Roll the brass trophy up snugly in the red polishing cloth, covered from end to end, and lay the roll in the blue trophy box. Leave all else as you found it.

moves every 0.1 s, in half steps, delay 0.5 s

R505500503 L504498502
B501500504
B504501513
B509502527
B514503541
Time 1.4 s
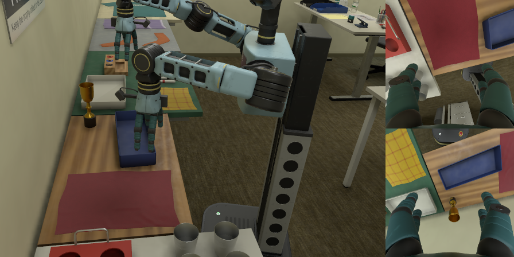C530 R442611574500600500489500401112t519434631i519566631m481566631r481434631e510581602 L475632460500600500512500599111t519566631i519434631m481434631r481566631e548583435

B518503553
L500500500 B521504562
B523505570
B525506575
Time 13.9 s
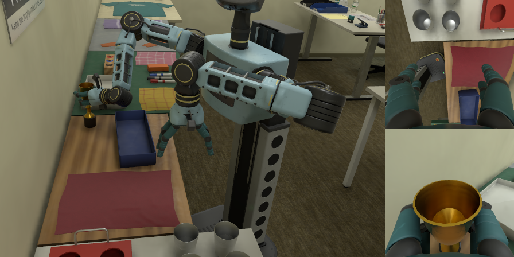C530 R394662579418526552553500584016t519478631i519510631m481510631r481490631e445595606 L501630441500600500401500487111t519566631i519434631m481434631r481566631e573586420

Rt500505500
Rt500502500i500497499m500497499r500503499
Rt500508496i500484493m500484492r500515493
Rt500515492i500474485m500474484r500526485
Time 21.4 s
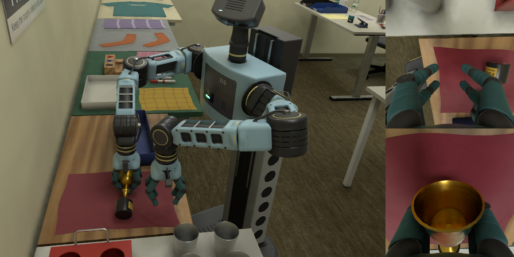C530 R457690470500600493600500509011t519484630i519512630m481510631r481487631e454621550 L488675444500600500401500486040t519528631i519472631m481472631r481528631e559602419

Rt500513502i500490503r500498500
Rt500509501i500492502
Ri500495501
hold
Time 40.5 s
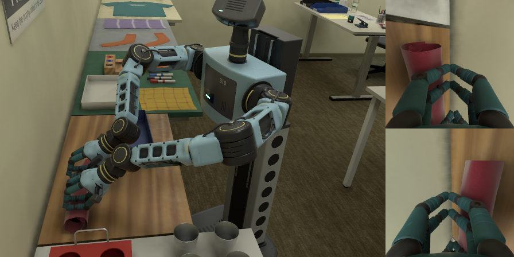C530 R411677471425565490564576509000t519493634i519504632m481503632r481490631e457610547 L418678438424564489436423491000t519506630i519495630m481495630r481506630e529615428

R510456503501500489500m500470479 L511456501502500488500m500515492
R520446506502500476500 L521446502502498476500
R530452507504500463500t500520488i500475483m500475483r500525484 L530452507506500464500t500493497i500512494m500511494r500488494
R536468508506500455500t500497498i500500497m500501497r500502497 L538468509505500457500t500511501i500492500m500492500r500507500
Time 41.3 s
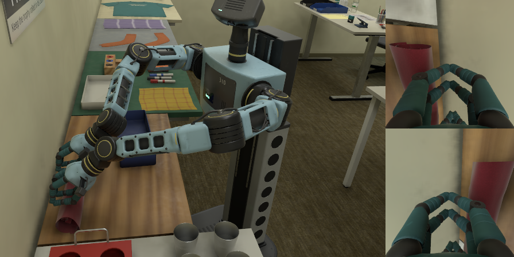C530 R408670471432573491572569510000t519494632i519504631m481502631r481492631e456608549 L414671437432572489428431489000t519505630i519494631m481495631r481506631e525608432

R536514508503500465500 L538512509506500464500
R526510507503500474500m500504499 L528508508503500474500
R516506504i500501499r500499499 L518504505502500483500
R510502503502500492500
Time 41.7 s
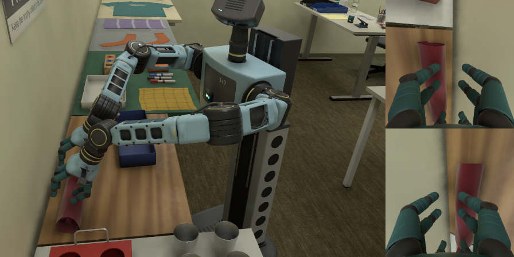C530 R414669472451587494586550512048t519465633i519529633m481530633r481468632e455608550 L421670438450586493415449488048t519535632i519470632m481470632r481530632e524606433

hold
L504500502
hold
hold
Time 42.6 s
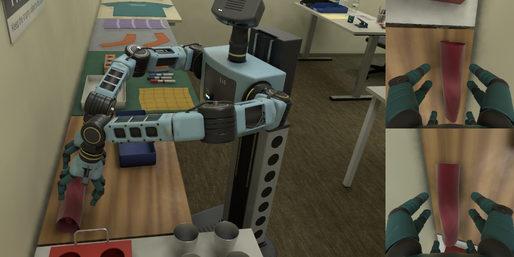C530 R421672473470595496594530513076t519454631i519546631m481546631r481454631e455611550 L428672439469595496406469486069t519543632i519457631m481457631r481543631e520607436

R499506502 L500504500
R496512503 L497512501
R492526502 L493526501
R488536501 L488536501
R484548500 L485546499
R482554499 L482550499
R482554499 L482550499
R484550500t500506500i500493500m500494500r500505500 L484548500t500495500i500506500m500506500r500495500
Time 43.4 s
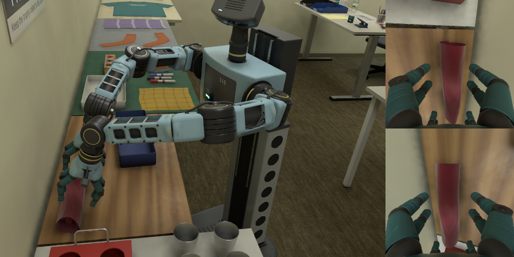C530 R421673473470595496594530513076t519454631i519546631m481546631r481454631e455611549 L427674439469595496406469486069t519543632i519457631m481457631r481543631e520608436

R488536501t500512500i500487500m500488500r500511500 L490536502t500489500i500512500m500512500r500489500
R493522501t500512500i500487501r500511500 L495524502i500512500m500512500r500489500
R499510502499500502500t500512500i500487500m500488500r500511500 L499512502t500489500i500512500m500512500r500488500
Rt500512500i500488500m500488500r500512500 L502506501t500488500i500512500m500512500r500488500
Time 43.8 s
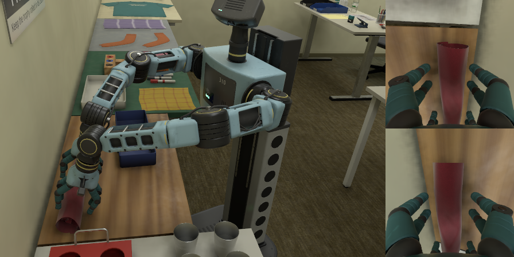C530 R418681472470595496595530513076t519454631i519546631m481546631r481454631e456615548 L424681438470595496406469486069t519543632i519457631m481457631r481543631e517612439

R503500504t500509500i500496500m500488500r500512500 Lt500487500i500512500m500512500r500488500
Rt500500499i500500499m500491500r500512500 Lt500498499i500502499m500504499r500498499
Rt500500499i500500499m500499499r500513499 Lt500493498i500510498m500510498r500490498
Rt500502500i500498500m500497499r500503499 Lt500487496i500518495m500518495r500482495
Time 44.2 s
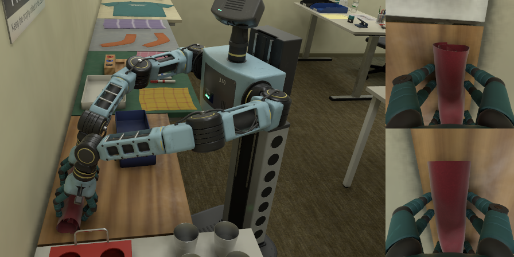C530 R416687472470595496594530513055t519464631i519536631m481536631r481463631e457620546 L422687438470595496406469486050t519534632i519467631m481467631r481534632e514617441

Rt500511498i500485498m500484496r500515495 Lt500484496i500522494m500521494r500478494
Rt500518496i500472494m500471492r500527490
Rt500524493i500464489m500463487r500535485 Li500521495
Lr500479495
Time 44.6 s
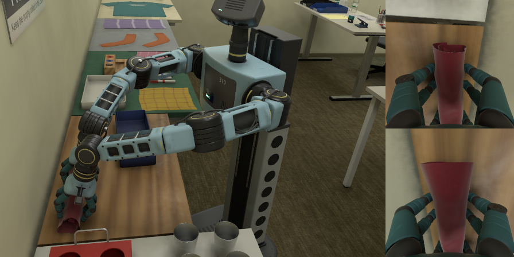C530 R416687472470595496594531513055t519465631i519536631m481534632r481470632e457620546 L422688438469595496406469486048t519532632i519468632m481469632r481533632e514617441

Ri500464488
Lt500486497
hold
Rm500464487
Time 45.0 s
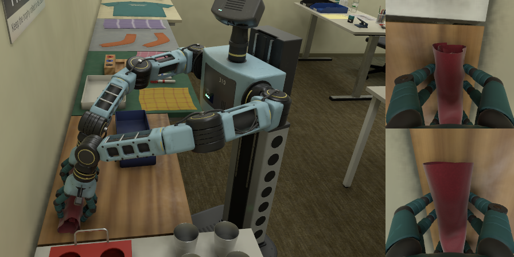C530 R416688472470595496594530513051t519468631i519535631m481534631r481472631e457620546 L422688438469595496406469486045t518530631i519468631m481469632r481531631e514617441

hold
L504498502
R504488505 L505490503
R507476508 L506480506
R512454511 L509458509
R516436517 L511438513e509460496
R522424523r500533486 L515424519e509452496
R524420531 L516420529e508452498
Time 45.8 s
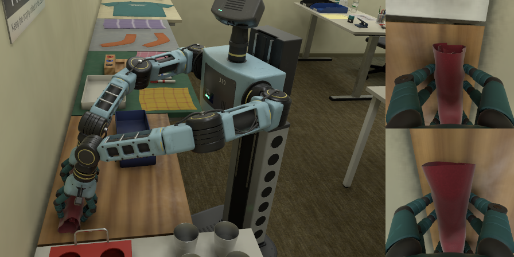C530 R416688472470595496594531513050t519469630i519535631m481533631r481474631e457620545 L422688438469595496406469486045t518530631i519468631m481469632r481531631e514617441

R527424546499498497500 L519426544499498497500
R528432563499496493500e471444571 L523434562500498496500
R529444586500496491500e467448591 L527444585502498492500
R531454603501496489500m500465487e467456607 L531454603503496490500
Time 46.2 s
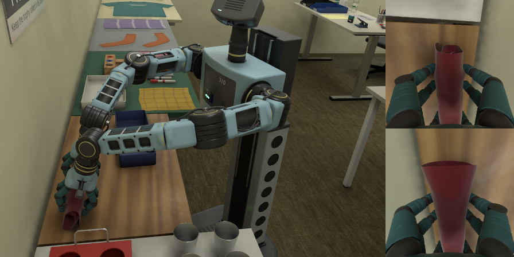C530 R417681473469595497594531513049t519469630i519535631m481533631r481474631e455617548 L423681439469595496406469486044t518529631i519469631m481469631r481531631e515613440

R534462618500494487500 L534462618502496488500
R535466625500494487500t500522494 L537468626502496488500
R536472628503494486500 L537474629502496488500
R537476626502494488500 L540478628502496488500
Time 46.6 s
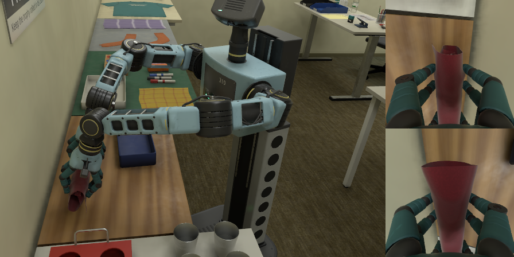C530 R421669481470595496595530513049t519469630i519534631m481532631r481473631e451608557 L427670447471595495406470486042t519528631i519470631m481468631r481530631e518605439

R537482622502494488500 L539484626502496488500
R536486619502494488500 L539488621501496489500
R536492615502494488500 L539494618501496489500
R537496613502494488500 L540500615503496490500
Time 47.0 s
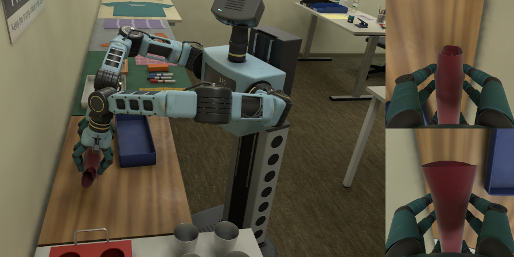C530 R427663502477597496596523515048t519470630i519534631m481531631r481473631e445600581 L433663468477597496404477483040t519527631i519471631m481468631r481530631e516597444

R539500609502494488500 L540504612503496490500
R538502607502494488500 L541506610503496490500
R538504607504496488500 L542506609503498490500
R537504604504496488500 L540506608503498490500
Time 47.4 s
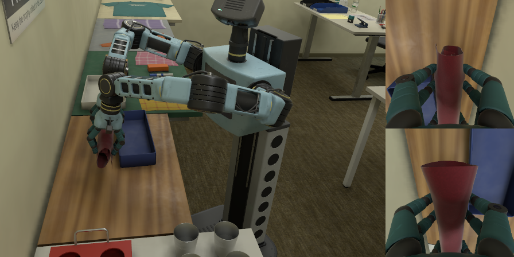C530 R432661522483598497597517518048t519470630i519534631m481531631r481473631e445601600 L439661488483599496403483481040t519527631i519471631m481468631r481530631e513594451

R535504596503496490500m500467487r500534485 L537506600503498490500t500494499i500515496m500522495r500478495
R531502582502496492500 L533504586502496492500t500496499i500514496m500522495
R523500562501496494500i500465488 L527504564501498494500t500496499i500513496m500523494r500476494
R516498543 L520502543502498496500
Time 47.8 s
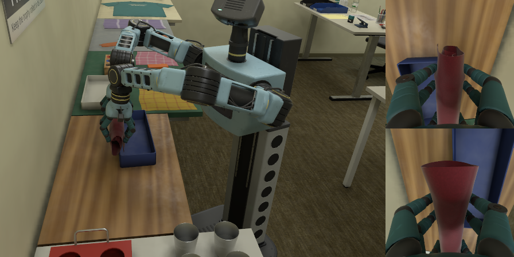C530 R437661538488599497597512520047t519470630i519534631m481530631r481474631e449603614 L444662504488599497403488479035t519525630i519473631m481469631r481530631e510593457

R511494522500498496500t500522494i500465489 L513502523i500512496
R507494508 Lr500475494
Lt500498500
hold
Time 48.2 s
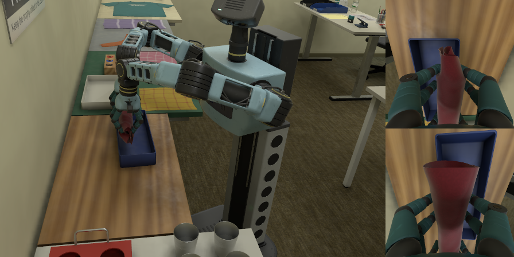C530 R442663554493600498597507522046t519470630i519533630m481527631r481475631e456608629 L450662520493600498403493477021t519517629i519480630m481471631r481532632e506593466

Li500510497
Lt500498499m500524494r500474493
Li500506498
hold
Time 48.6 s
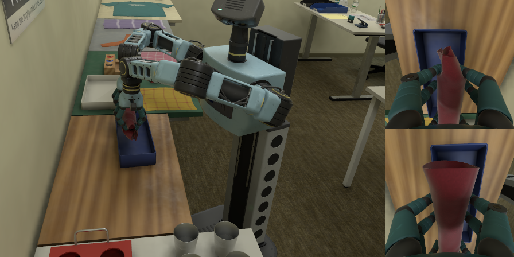C530 R444663558495600499597505523046t519471630i519532630m481527631r481475631e459611634 L451663524494600499403494477017t519515628i519482630m481471631r481532632e505593469

Lt500499500
hold
hold
hold
Lr500473493
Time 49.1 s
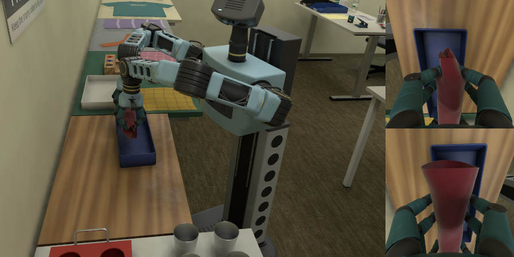C530 R444663558495600499597505523045t519471630i519532630m481526631r481476631e459610633 L451663525494600499403494477008t519513627i519488628m481471631r481532632e505593469

Rr500532485
hold
hold
Lm500525493
hold
Rm500470487r500532485 Li500504499
hold
hold
Lt500499500
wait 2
Li500504499
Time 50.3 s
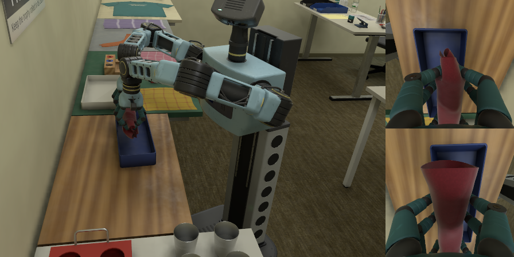C530 R444663558496600499597504522045t519471630i519532630m481526631r481477631e459610633 L451663525494600499403494477005t519511628i519490627m481471632r481531632e505593469

Lm500526493
hold
hold
Lt500499500r500473493
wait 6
Rm500470487
hold
hold
R502502501 L501506498499500497500
R502512501498498499500 L501516498
R500528500500500496500 L499534497500500496500
R498544499499500493500 L497548496501498494500
R499556497e496508495 L498560495501498494500
R501560498498498495500 L500564496501500494500
R506556501i500466488 L508560498500500496500
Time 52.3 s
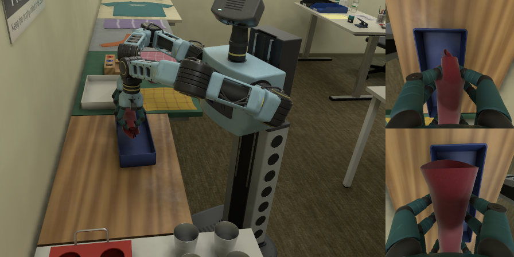C530 R444663558495600499597505523044t519471630i519532630m481525631r481477631e459610633 L451663525494600499403494477003t519511628i519491627m481470632r481531632e505593469

R514548503499498497500 L513554500
R519542503 L518546501
R520538504 L520542501
R519534503 L520538501
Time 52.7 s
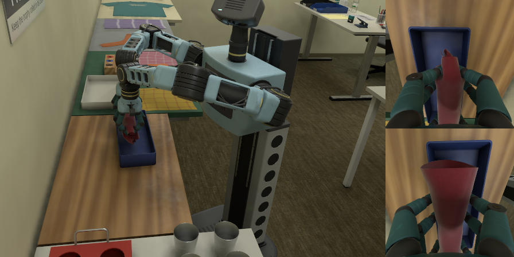C530 R443669558499600500597501522044t519471630i519532630m481525631r481477631e458612632 L451669525498600500403498477003t519511628i519491627m481470632r481531632e504597470

R520532504497500501500i500466489m500471488 L520534501e498506504
R516526504t499514497i500475494m500480493r500521492 L516528500t500506502i500495501m500519496r500481496
R514520503t499500501i500494500m500500499r500500499 L512522499t500518503i500482504m500504499r500496499
Rt500490501i500508501m500514500r500484500 Lt500525503i500472504m500494499r500506499
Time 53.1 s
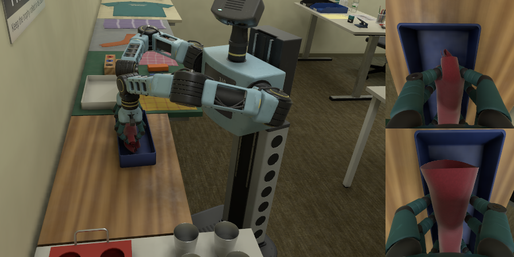C530 R444678558501600501597499523044t519471630i519531630m481525631r481477631e457613632 L452679525500600500403500477003t519511628i519492627m481470632r481531632e502602471

Rt500488501i500510501m500517500r500482500 L505506498t500521502i500475503m500493499r500507500
Rt500489500i500511500m500516500r500481499 Lm500493499r500508500
Rt500495500i500506500m500508500r500491500 Lt500505500r500504500
Rt500499500i500502500m500502500r500498500 Lm500498500
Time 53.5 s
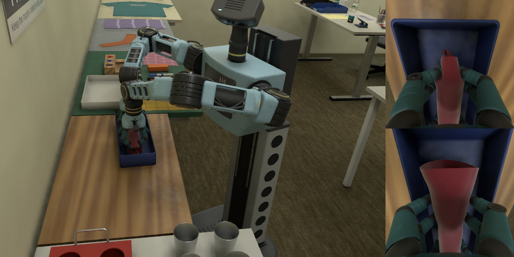C530 R447684558500600501597500523044t519471630i519531630m481525631r481477631e457615632 L454684525499600500403499477004t519511628i519491627m481470632r481531632e502603471

Rt500501500i500499500
Lm500501500
Rt500501500
hold
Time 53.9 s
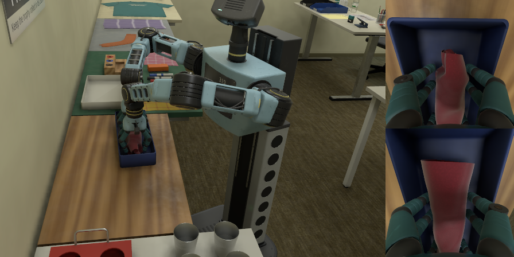C530 R448686559500600500597500523063t519460631i519539631m481539631r481462631e458616633 L455686525500600500403499477054t519536631i519465631m481464631r481536631e502603471

hold
R504498497 L504500497
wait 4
R503490499 L503488499
R503480499 L503478499
R503460499 L503458499
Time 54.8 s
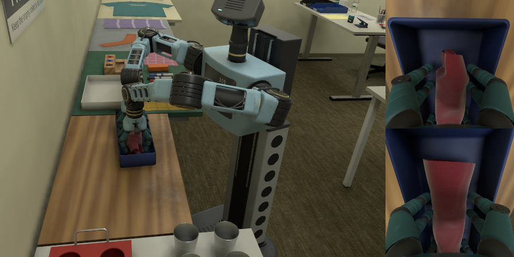C530 R448686559500600500597500523065t519459631i519541631m481541631r481459631e458616633 L455686525500600500403500477059t519538631i519463631m481462631r481538631e502603471

R503442499 L503442499
R504426500 L505426498
R507414504t500494500i500506500m500506500r500494500 L509414496t500506500i500493500m500494500r500506500
R514402512t500490500i500510500m500510500r500490500 L520402493t500513500i500487500m500487500r500512500
R521392520 L528392490r500512500
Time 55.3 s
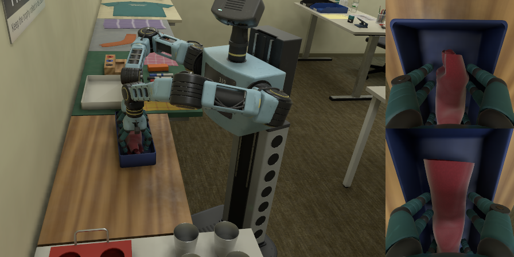C530 R448684558500600500597500523065t519459631i519541631m481541631r481459631e458615633 L455684525500600500403500477059t519538631i519463631m481462631r481538631e502602470

R529388527t500495500e524476519 L539388487
R531392528e520482518 L542392486
R528412524e516484513 L536412488
R520438518 L526438489
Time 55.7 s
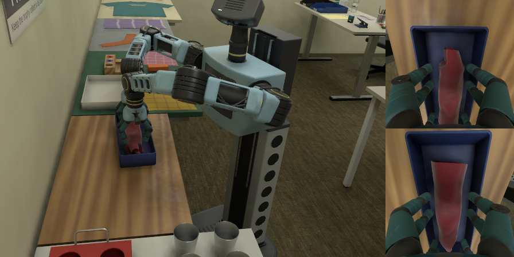C530 R448674559500600500597500523067t519458631i519541631m481541631r481459631e459614634 L456674525499600500403499477060t519539631i519462631m481462631r481539631e504597469

R510466510 L514466494
hold
hold
R504498500
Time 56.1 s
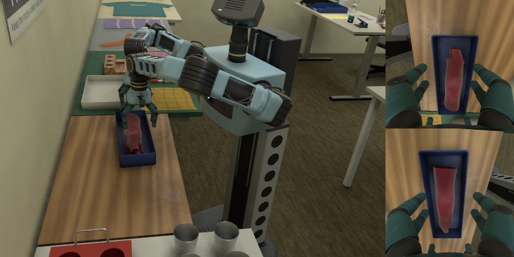C530 R452654563499600499597501523084t518449631i519550631m481550631r481450631e464610638 L461655523499600500403499477084t519551631i519450631m481450631r481550631e511587464

hold
hold
hold
hold
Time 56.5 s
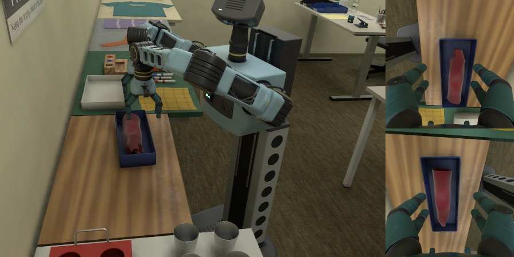C530 R454648565500600499597500523085t518449631i519550631m481550631r481450631e464610639 L464649522499600500403499477084t519551631i519450631m481450631r481550631e512585463

hold
hold
hold
hold
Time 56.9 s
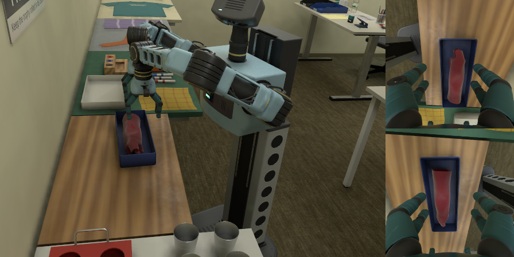C530 R454648565500600500597500523085t518449631i519550631m481550631r481450631e464610639 L464649522500600500403500477084t519551631i519450631m481450631r481550631e512585463

hold
hold
hold
hold
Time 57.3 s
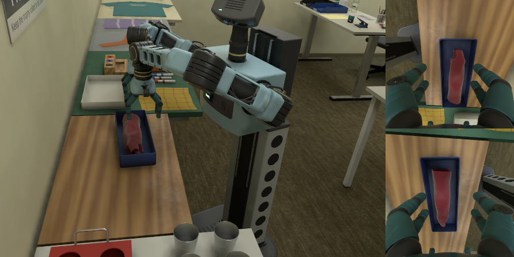C530 R454648565500600500597500523085t518449631i519550631m481550631r481450631e464610639 L464649522500600500403500477084t519551631i519450631m481450631r481550631e512585463

hold
hold
hold
hold
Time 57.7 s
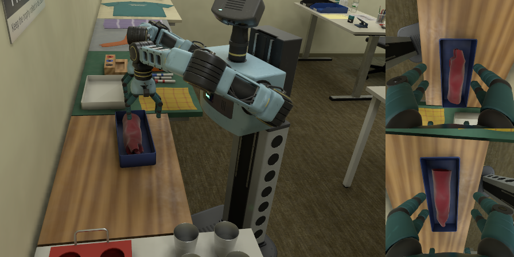C530 R454648565500600500597500523085t518449631i519550631m481550631r481450631e464610639 L464649522500600500403500477084t519551631i519450631m481450631r481550631e512585463

done
